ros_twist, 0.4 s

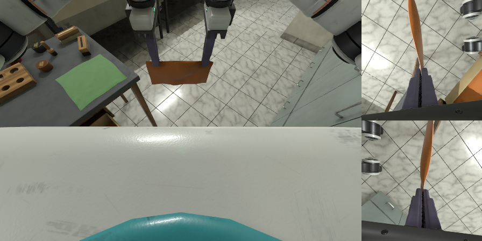R 507 -89 943, 0 0 -100, 100 -1 0, 2. L 507 91 942, 0 0 -100, -100 0 0, 2. Base. Head 0 66. Camera 129 0 1256, 41 0 -91, 0 -100 0

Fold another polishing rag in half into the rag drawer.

right_twist: {linear: {x: 0.000, y: 0.000, z: 0.000}, angular: {x: 0.00, y: 0.00, z: 0.00}}
right_gripper: {position: 0.002}
left_twist: {linear: {x: 0.000, y: 0.003, z: 0.000}, angular: {x: 0.00, y: 0.00, z: 0.00}}
left_gripper: {position: 0.002}
cmd_vel: {linear: {x: 0.000, y: 0.000}, angular: {z: 0.600}}
head: {pan: 0.00, tilt: 0.00}
